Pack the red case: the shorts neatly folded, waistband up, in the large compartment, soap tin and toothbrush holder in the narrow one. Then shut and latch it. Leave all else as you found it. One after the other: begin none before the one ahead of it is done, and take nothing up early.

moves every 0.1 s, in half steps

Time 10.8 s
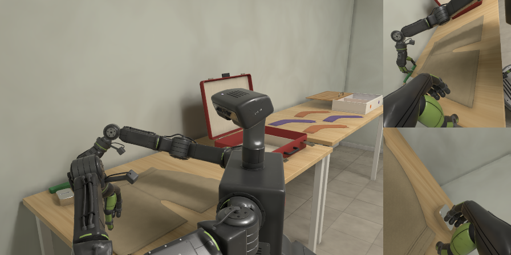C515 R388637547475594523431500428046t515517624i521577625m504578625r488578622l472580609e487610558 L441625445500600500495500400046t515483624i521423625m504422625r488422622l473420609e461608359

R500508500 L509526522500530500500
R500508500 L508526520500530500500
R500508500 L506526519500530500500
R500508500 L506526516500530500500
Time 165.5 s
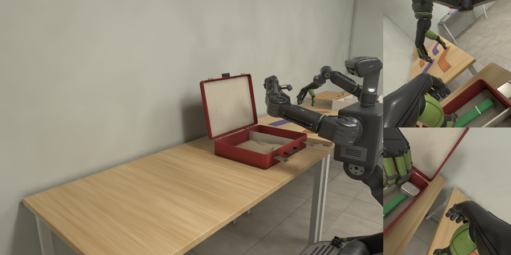C515 R678597730500600500428500570072t515504625i520591626m504590625r487591622l473592608e762586708 L634604700506600506426509433042t515482625i521424625m504425625r487424621l472422609e600577612

R500454497e500460500 L500454497e503458503
R500454497e500458500 L500454497e503458503
R500456497e500458500 L500456497e501458501
R500454497e501456499 L500456497e501456501
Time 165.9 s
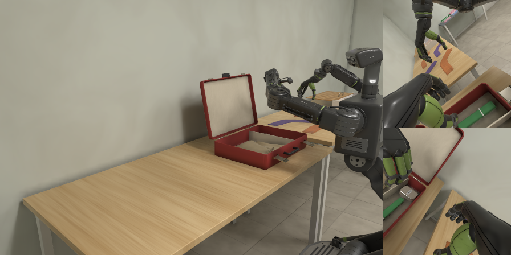C515 R678587730500600500428500570072t515504625i520591626m504590625r487591622l473592608e761576708 L634595700506600506426509433042t515482625i521424625m504425625r487424621l472422609e600568612

R502454496e501456499 L500456497e501456501
R502454496e501458499 L500454497e501458501
R500452497e500456500 L502452496e501456501
R499454496e500456500 L502454496e501456501
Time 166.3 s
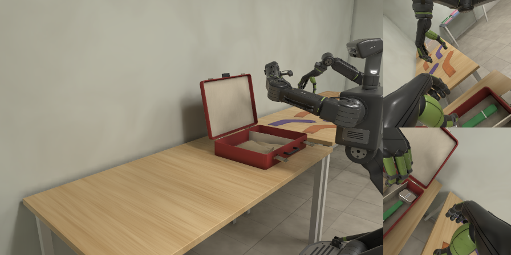C515 R678577730500600500428500570072t515504625i520591626m504590625r487591622l473592608e762567708 L634585700506600506426509433042t515482625i521424625m504425625r487424621l472422609e600558612

R499454496e500456500 L499454496e501456501
R500452497e500456500 L499454496e501456501
R500450497e500456500 L500452497e503456503
R500452497e500456500 L500452497e503456503
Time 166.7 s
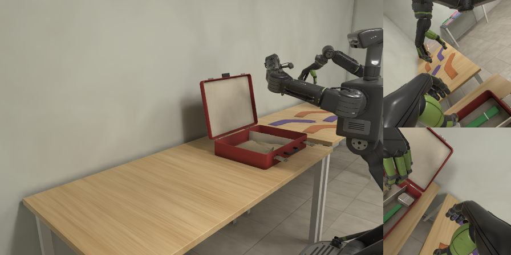C515 R678567730500600500428500570072t515504625i520591626m504590625r487591622l473592608e762556708 L634575700506600506426509433042t515482625i521424625m504425625r487424621l472422609e600548612

R500456497e501456499 L502456496e501458501
R502462496e504460499 L502462496e500462500
R500470494e504466499 L499470496e499468501
R500482497e503478500 L499482496e501480501
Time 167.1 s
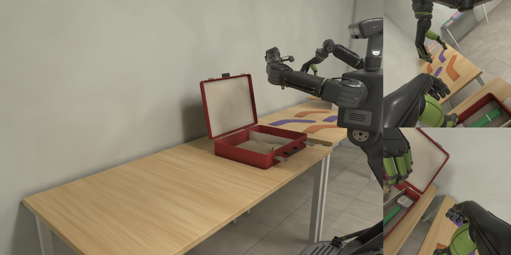C515 R678559730500600500428500570072t515504625i520591626m504590625r487591622l473592608e762547708 L634567700506600506426509433042t515482625i521424625m504425625r487424621l472422609e600539612

R500490497
L502496496
hold
hold
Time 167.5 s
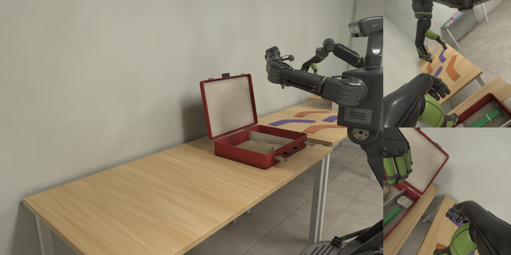C515 R678559730500600500428500570072t515504625i520591626m504590625r487591622l473592608e762547708 L634566700506600506426509433042t515482625i521424625m504425625r487424621l472422609e600538612

hold
B501501500
B507505500
B519512501
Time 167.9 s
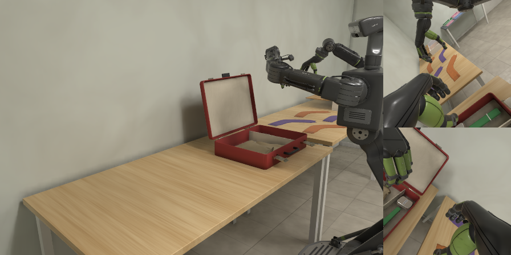C515 R676558730499600500428499570072t515504625i520591626m504590625r487591622l473592608e761546708 L632566700506600506426508433042t515482625i521424625m504425625r487424621l472422609e598538612

B531520502
B539526502
B542529502
B541528503
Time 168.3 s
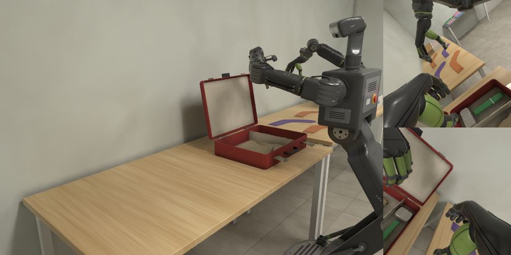C515 R652559734500600500428500569072t515504625i520591626m504590625r487591622l473592608e741546712 L609567704507600506427509432042t515482625i521424625m504425625r487424621l472422609e579538614

B534523502
B523515501
B510506500
hold
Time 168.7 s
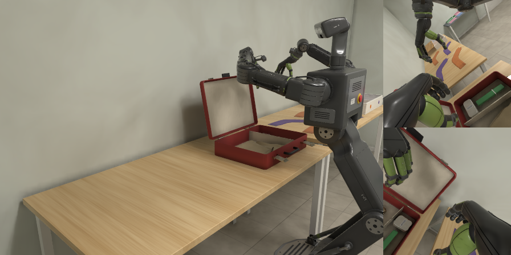C515 R643558736500600500428500569072t515504625i520591626m504590625r487591622l473592608e729547714 L599566705507600506427509432042t515482625i521424625m504425625r487424621l472422609e567538616

hold
hold
hold
hold
